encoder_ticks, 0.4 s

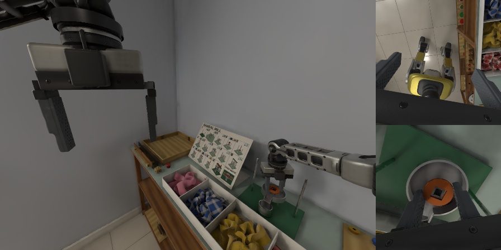R joints 84 67 -97 63 -92 80 28, 456 -543 944, -4 -9 -99, -51 -85 10, 44. L joints 123 16 -73 86 -57 115 -97, 340 33 1315, 0 0 -100, 0 -100 0, 110. Torso joints 475. Base. Camera 130 -27 1393, 91 -28 -30, -29 -96 0
3004,2806,941,2769,1004,2955,2370,44,3451,2227,1213,3026,1405,3353,940,110,475,0,0,2048

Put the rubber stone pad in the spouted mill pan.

2985,2822,962,2746,1062,2932,2320,35,3451,2227,1213,3025,1404,3353,940,110,475,0,0,2048
